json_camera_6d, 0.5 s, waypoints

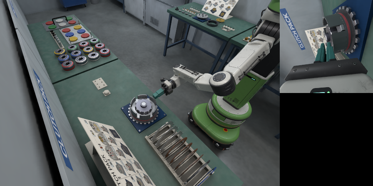R 102 20 973, -81 55 -20, 17 55 82, 9. Base. Camera 1721, 1 -66 -75
{"arm": {"position": [0.102, 0.020, 0.973], "rotation": [-0.564, -0.622, 0.543, 0.175, 0.552, 0.815], "gripper": 0.009}, "base": [0.000, 0.000, 0.000]}

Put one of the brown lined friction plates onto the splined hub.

{"arm": {"position": [0.109, 0.014, 0.972], "rotation": [-0.565, -0.628, 0.535, 0.171, 0.545, 0.821], "gripper": 0.009}, "base": [0.000, 0.000, 0.000]}
